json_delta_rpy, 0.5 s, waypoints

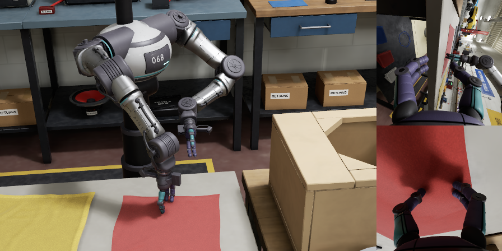R 407 -303 911, 0 0 -100, -40 92 0, 39, tips 0 -26 96, 8 24 96, -8 24 96. L 302 -67 926, 67 -68 -30, 21 -21 96, 31, tips 0 21 96, 8 -21 97, -8 -21 97. Camera 1204 -1132 1760, -57 67 -47, 77 64 -2

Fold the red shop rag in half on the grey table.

{"right": {"position": {"x": -65.4, "y": 42.8, "z": -1.8}, "rotation": {"roll": 0.0, "pitch": -0.2, "yaw": 14.4}, "grip": 0.48, "thumb": {"thumb_x": 0.0, "thumb_y": 0.0, "thumb_z": 0.9}, "index": {"index_x": 0.0, "index_y": 2.1, "index_z": 0.8}, "middle": {"middle_x": 0.0, "middle_y": 2.1, "middle_z": 0.8}}, "left": {"thumb": {"thumb_x": 0.0, "thumb_y": 0.2, "thumb_z": 0.0}, "index": {"index_x": 0.0, "index_y": -0.1, "index_z": 0.4}, "middle": {"middle_x": 0.0, "middle_y": -0.1, "middle_z": 0.4}}}
